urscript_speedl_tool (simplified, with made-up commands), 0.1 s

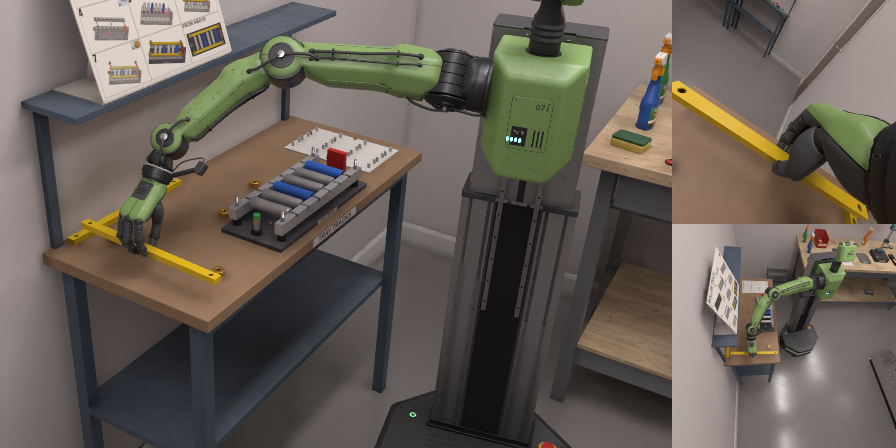R -345 905 1485, -1 100 -1, -50 -1 -87, 16, tips 15 28 125, 21 59 126, 4 60 125, -13 59 122. Base. Camera 964, 2 49 87, 100 -5 0

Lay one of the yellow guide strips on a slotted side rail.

speedl(in_tool([0.001, 0.004, -0.101, 0.00, 0.00, 0.00]), a=5)
rq_move(251)
set_thumb([0.000, 0.000, 0.000])
set_index([0.000, 0.000, 0.000])
set_middle([0.000, 0.000, 0.000])
set_ring([0.000, 0.000, 0.000])
set_base([0.000, 0.000, 0.00])
